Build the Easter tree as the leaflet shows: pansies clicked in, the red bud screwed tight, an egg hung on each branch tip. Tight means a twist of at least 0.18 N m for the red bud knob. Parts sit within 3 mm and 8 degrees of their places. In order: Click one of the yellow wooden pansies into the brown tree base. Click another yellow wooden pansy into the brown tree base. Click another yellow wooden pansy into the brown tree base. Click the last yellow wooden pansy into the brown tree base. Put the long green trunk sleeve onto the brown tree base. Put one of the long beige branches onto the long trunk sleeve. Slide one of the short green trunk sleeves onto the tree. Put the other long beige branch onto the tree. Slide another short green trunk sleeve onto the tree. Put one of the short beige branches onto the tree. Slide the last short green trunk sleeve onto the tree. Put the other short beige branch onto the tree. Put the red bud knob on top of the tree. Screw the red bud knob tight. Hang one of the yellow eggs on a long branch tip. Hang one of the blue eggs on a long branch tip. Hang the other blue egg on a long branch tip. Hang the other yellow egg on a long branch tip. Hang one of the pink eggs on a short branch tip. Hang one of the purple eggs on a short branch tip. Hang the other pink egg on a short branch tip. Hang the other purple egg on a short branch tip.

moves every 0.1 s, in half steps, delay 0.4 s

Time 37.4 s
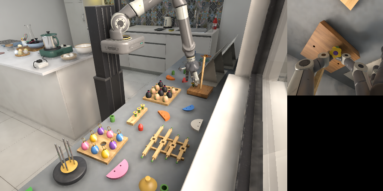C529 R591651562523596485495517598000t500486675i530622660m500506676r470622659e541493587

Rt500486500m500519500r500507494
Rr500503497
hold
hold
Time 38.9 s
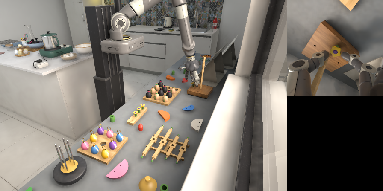C529 R591649562523596485495517598032t500472676i530624657m500527678r470625657e540490587

R499492498
hold
hold
hold
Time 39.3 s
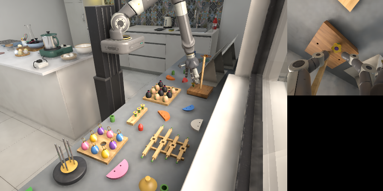C529 R589645562523596485495517598032t500472676i530624657m500527678r470625657e538487587

R501498502t500504500m500495500
R500496500
R499492498t500504500
R496492498t500504500m500495500
R492494496t500504500m500495500
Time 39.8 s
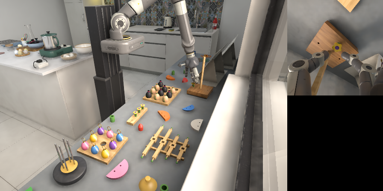C529 R589644562523596485495517598032t500472676i530624657m500527678r470625657e537486587

R487496492t500504500
R486498491t500504500m500495500
R487500492t500504500m500495500
R488504494t500504500m500495500
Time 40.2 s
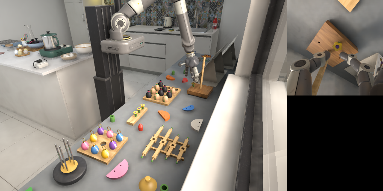C529 R589643562523596485495517598021t500476676i530624657m500521678r470625657e537485587

R492506496t500504500m500495500
R496506498t500504500m500495500
R499506498t500504500m500495500
Rt500504500m500495500
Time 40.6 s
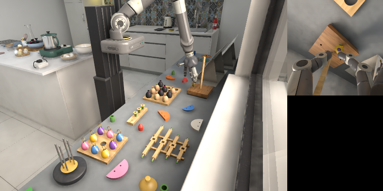C529 R586642560523596485495517598011t500481676i530624657m500515678r470625657e536484585

Rt500504500
R500500500t500504500
Rt500504500
Rt500501500m500498499
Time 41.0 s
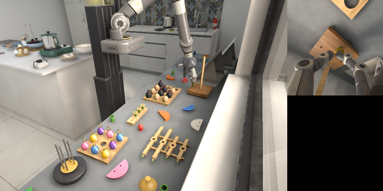C529 R585644560523596485495517598001t500485675i530624657m500510678r470625657e537485585

Rt500504498i500498502m500491496r500497502
Rt500509495i500495505m500483492r500493506
R500502500t500515493i500493506m500476488r500493506
R501504502i500492506m500477488r500492506
R501506502i500492506r500492506
R500506500i500492506r500492506
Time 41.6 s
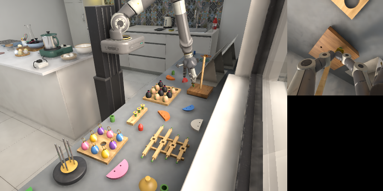C529 R585644560523596485495517598000t500488676i530624657m500507678r470623658e537485585

R500504500i500492505r500492505
R504500502i500492505r500492505
R507500502i500492505r500492505
R507500500i500492505r500492505
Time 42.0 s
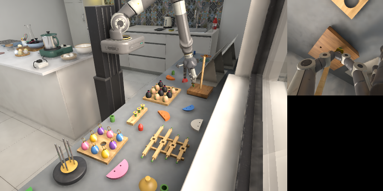C529 R585645560523596485495517598000t500489675i530615665m500506678r470614665e537486585

R507500500i500492505r500492505
R507498502i500494503r500493503
R507498502i500496502r500496502
Rr500497501
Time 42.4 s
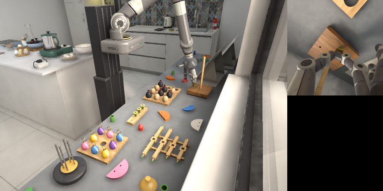C529 R587645560523596485495517598000t500489675i530604672m500506678r470604672e538486585

R502500499i500497501r500497501
R502502499
hold
Ri500499500
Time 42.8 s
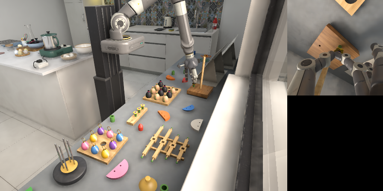C529 R588645561523596485495517598000t500489675i530598675m500506678r470597675e538487586

hold
hold
R498502501
R498504501
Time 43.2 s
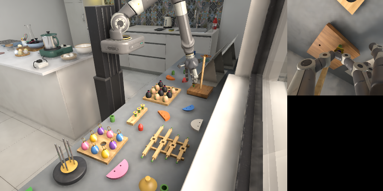C529 R588645561523596485495517598000t500489675i530595676m500506678r470594676e538487586

R497506500
R499504498
R500504500
R500506500
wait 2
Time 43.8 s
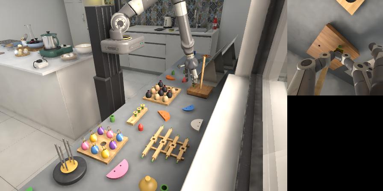C529 R588646561523596485495517598000t500489675i530595676m500506678r470594676e538487586

hold
R499508498
R499510498
R499510498
R499512498
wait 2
R499506498
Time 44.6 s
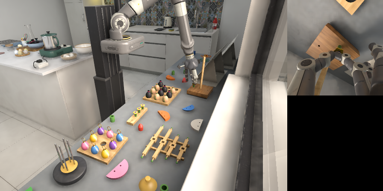C529 R588646561524596485495517598000t500489675i530595676m500505677r470594676e539488586

R499502498
R499498498
R499494498
R500492500
R500492500
hold
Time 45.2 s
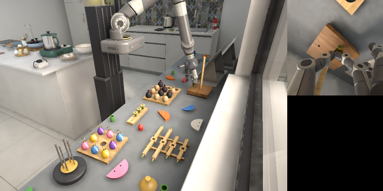C529 R588646561523596485495517598000t500489675i530595676m500506677r470594676e538488586

hold
hold
R501500502502500499500t500511495i500503499m500482490r500504499
R500500503504500499500t500499498i500514493m500498496r500514493
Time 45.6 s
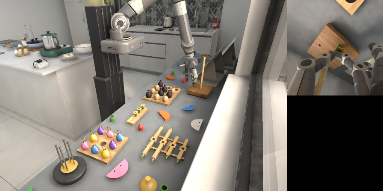C529 R588645561523596485495517598000t500489675i530595676m500506677r470594676e538486586

R498500501509502498500t500486500i500519489m500516500r500523486
R498500501514502495500t500483501i500521487m500522501r500522486
R500500503518502494500t500483501i500518487r500516489
R500500503521504495500t500489501i500512490r500511491
R500506503519504496500i500507494
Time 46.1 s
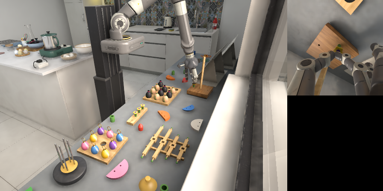C529 R588645561524596488496513599000t500486674i530605671m500508676r470606671e538486581

R498510504516502495500r500503497
R500516503r500504496
R500520500
R500518500502500499500
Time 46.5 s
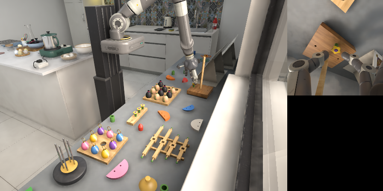C529 R588645562528596500499501600034t500470676i530623658m500528678r470622660e536485564

R499514498
R497508500
R498504501e499504486
Re499502486
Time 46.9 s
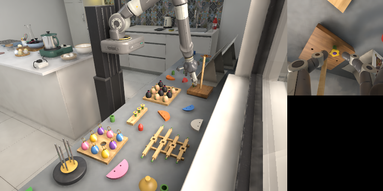C529 R588649563529596504500496600035t500470676i530625657m500528678r470622660e538489558

hold
hold
R500500500
Rt500504500m500495500r500503497
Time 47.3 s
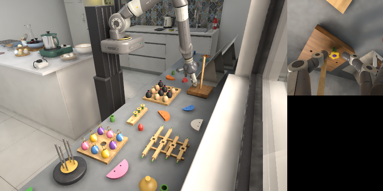C529 R588650563529596504500496600035t500470676i530625657m500528678r470622660e538490556

Rt500505500
Rt500505500m500495500
Rt500505500m500495500
Rt500505500m500495500
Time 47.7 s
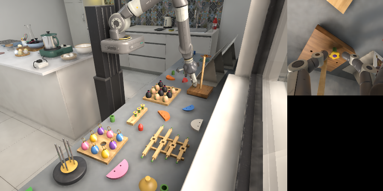C529 R588650563529596504499496600035t500470676i530625657m500528678r470621660e538490555

Rt500500499m500495500
Rt500501499i500499501m500498499
Ri500498502r500503497
Ri500497503r500502498
Ri500497503
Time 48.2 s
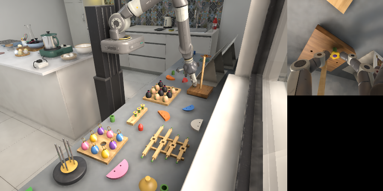C529 R588650563529595504499496600024t500474676i530625657m500522679r470621661e538490555

hold
Ri500499500r500503497
hold
hold
R500498500
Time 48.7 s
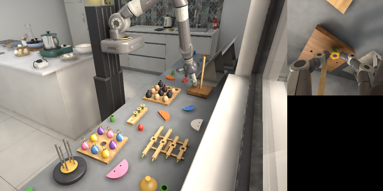C529 R588650563529596504499496600024t500474676i530622660m500522678r470619662e538490555

hold
R500496500
hold
hold
R500498500
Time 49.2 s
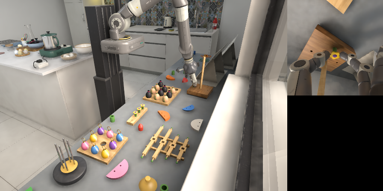C529 R588650563529596504499496600024t500474676i530616664m500522678r470617663e538490555

hold
hold
Rt500501500i500505496m500499500r500504497
Ri500502499r500501499
Rt500499500i500500501m500501500r500501500
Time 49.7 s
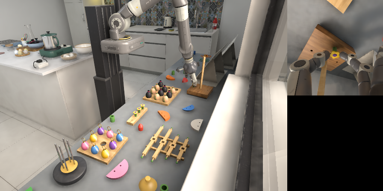C529 R588650563529595504499496600024t500474676i530616664m500522678r470617664e538489555

Rt500497500m500502500
Rt500496500m500504500r500501499
Rt500495500m500505500r500499501
Ri500504497m500506500r500504497
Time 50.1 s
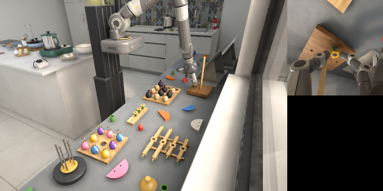C529 R588650563529595504499496600024t500474676i530618663m500522678r470617664e538489555

Ri500506495r500505496
Ri500506495r500506495
Rt500499500i500505495
Ri500504496r500503497
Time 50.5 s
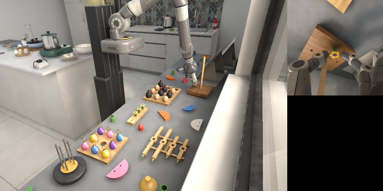C529 R588650563529595504499496600034t500470676i530616664m500527678r470618663e538489555

Re500500507
Ri500503497e501500512
Rr500503497e501500512
Ri500503497r500504496e501500512
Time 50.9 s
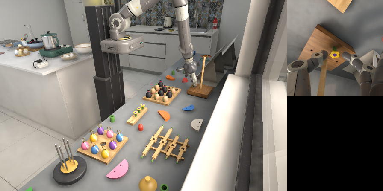C529 R588650563529595504499496600037t500469676i530620661m500529678r470623658e538489555

Ri500503497e502500513
Ri500506495r500505496e502500513
Rr500503497e502500513
Rr500503497e503500515
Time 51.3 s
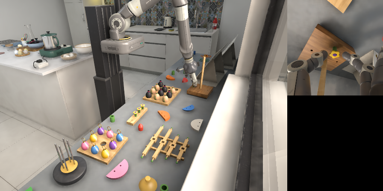C529 R588650563529595504499496600038t500468676i530619662m500529678r470621660e538489558

Rr500501499e505500516
Re503500518
Re501500519
Re503500520
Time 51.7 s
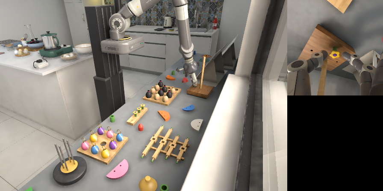C529 R588650563529595504499496600038t500468676i530623658m500529678r470624657e538489561

Re503500525
Re504502529
Re504502532
R500500500500500500500e504502536
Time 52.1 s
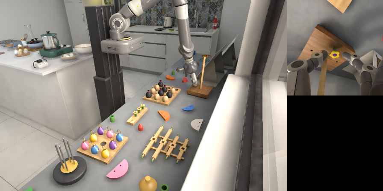C529 R588649563529595504499496600038t500468676i530624657m500529678r470625657e539489564

Re505504544
R498494501e499500533
R497488500e494490512
R496474498e485478493
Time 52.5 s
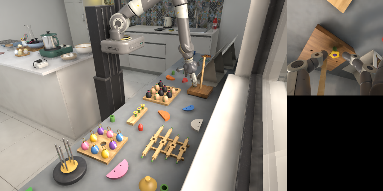C529 R588650563529596504499496600038t500468676i530624657m500529678r470625657e540489571

R492462496e476466481
R479456488500494500500e471460477
R458460476501488502500e468458474
R443466463502482503500e468464467
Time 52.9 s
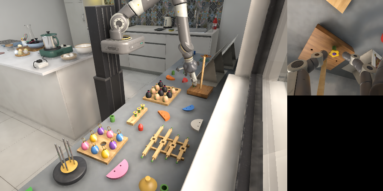C529 R587646563530595504499496600038t500468676i530624657m500529678r470625657e539487575

R434476454502478503500e470472460
R429484448502476503500e476478458
R428486449502476503500e480484463
R429486451502474503500
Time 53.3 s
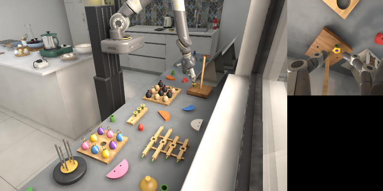C529 R579638558528596507491496599038t500468676i530624657m500529678r470625657e531478569

R430484449502474503500
R431486447502476503500
R431486447502478503500
R431492447501478502500
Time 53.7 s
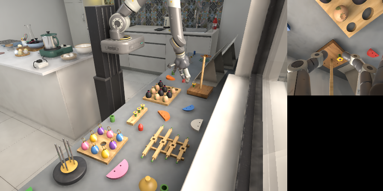C529 R563634547525596513472494596038t500468676i530624657m500529678r470625657e526473561

R434496447501478502500
R434502447501480502500
R434504444500480503500
R436506443498480501500
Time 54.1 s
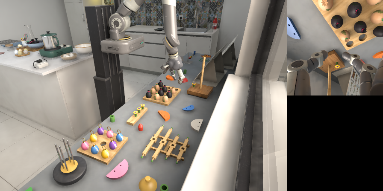C529 R548631536521596519455492589038t500468676i530624657m500529678r470625657e521471553

R437506442500480500500
R434506441501480502500
R434506441500480500500
R434508441498482501500
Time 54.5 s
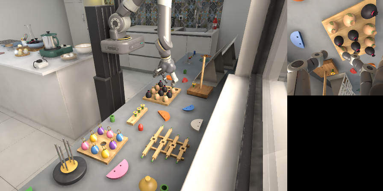C529 R533632524517596522442492581038t500468676i530624657m500529678r470625657e519473545

R431508444498482501500
R434508444500480500500
R434506444500480500500
R434506444498480501500
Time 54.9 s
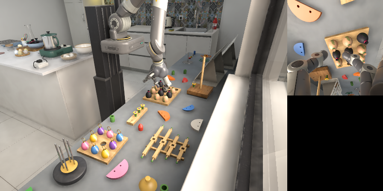C529 R518633511513596524430492571038t500468676i530624657m500529678r470625657e517476534

R434504444500480503500
R436506443501482502500
R436508443500482500500
R441518447498484501500
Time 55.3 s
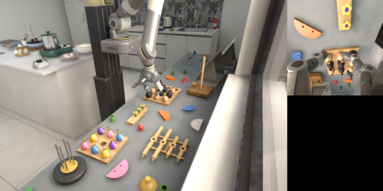C529 R503635499510596526420492559038t500468676i530624657m500529678r470625657e514481525

R448532454498490501500
R460538462
R470540470500498500500
R478534477
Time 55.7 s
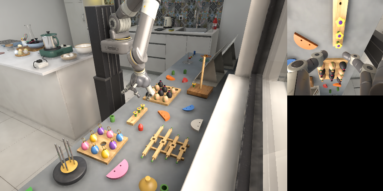C529 R489637487506596527412492547038t500468676i530624657m500529678r470625657e510487515

R485528483
R489520488
R492512493
R498506497
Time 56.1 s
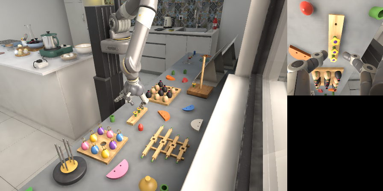C529 R481645480505596528411491545038t500468676i530624657m500529678r470625657e507496506

hold
R500500500
hold
hold
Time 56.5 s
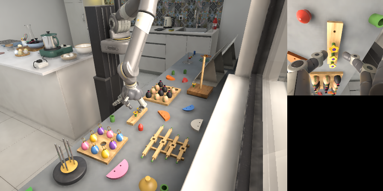C529 R480649478505596528411491545038t500468676i530624657m500529678r470625657e507499504

R498502501
R500504503
R501512502
R501520502
R501522502
R501522502
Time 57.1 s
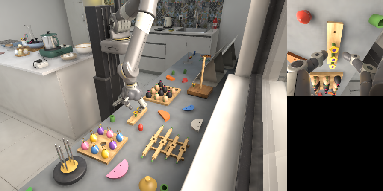C529 R479649478505596527411491545038t500468676i530624657m500529678r470625657e507499503

R501520502
R500518500
R500516500
R502512499
